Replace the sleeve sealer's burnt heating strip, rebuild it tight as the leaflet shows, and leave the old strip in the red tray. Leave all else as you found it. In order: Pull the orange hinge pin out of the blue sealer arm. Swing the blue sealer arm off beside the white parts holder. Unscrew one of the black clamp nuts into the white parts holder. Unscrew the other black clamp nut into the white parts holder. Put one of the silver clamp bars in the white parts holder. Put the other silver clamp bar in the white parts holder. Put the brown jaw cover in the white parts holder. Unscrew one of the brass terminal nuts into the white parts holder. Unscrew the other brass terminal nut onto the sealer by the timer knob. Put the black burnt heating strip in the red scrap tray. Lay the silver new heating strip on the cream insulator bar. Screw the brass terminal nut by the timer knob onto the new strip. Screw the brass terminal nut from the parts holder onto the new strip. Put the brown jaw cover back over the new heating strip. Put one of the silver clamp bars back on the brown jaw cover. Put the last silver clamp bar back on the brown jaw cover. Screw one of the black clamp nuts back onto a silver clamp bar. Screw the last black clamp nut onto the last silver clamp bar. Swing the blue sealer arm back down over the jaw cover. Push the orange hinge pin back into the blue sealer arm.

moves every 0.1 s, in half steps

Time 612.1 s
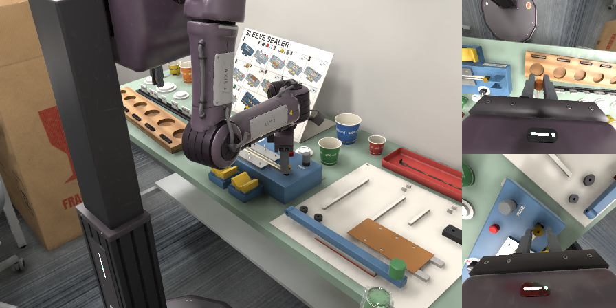C531 R527677515501600499488499401029e486612442 L437642586500600500436500577017e371544602

R499498498501500502500
hold
hold
R499500498500500500471
hold
hold
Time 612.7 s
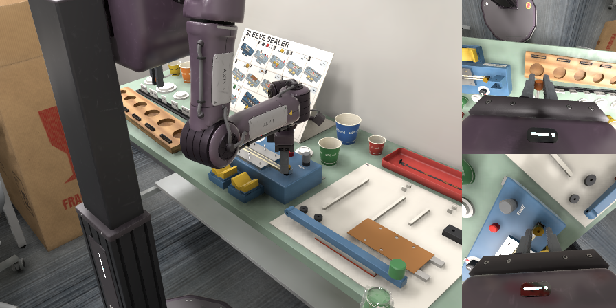C531 R527677516500600499488499401029e485612443 L437642586500600500436500577017e371544602

hold
hold
hold
hold
hold
R499500496500520500500
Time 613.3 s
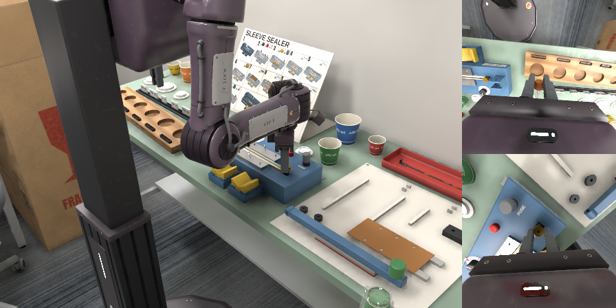C531 R527677516500600500486500401021e485612443 L437642586500600500436500577017e371544602

R499500498500542500500
R499500498500558500500
R499500498501570498500
R499500498499574498500
R502500499500574500500
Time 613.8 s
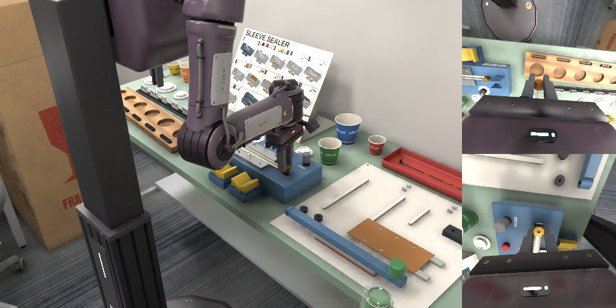C531 R528677516501600499432500426021e483611441 L437642586500600500436500577017e371544602

R501500498502576499500
R501500498502576499500
R501500498500576500500
R501500498500574500500
R503500495500562500500
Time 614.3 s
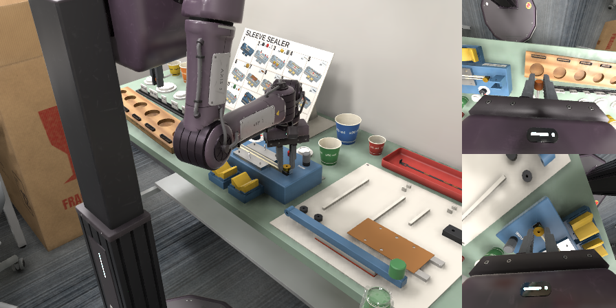C531 R528677517501600499402501482021e482611441 L437642586500600500436500577017e371544602

R503500495500548500500
R501500496500526500500
R501500496500508500500
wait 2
R501500496500500500514
R501500496500500500508
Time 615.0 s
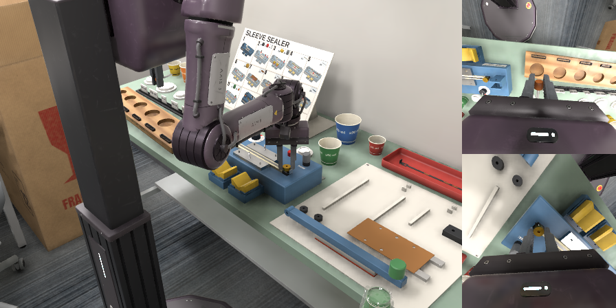C531 R529677517501600499400501506021e481611441 L437642586500600500436500577017e371544602

hold
hold
hold
R499498498
hold
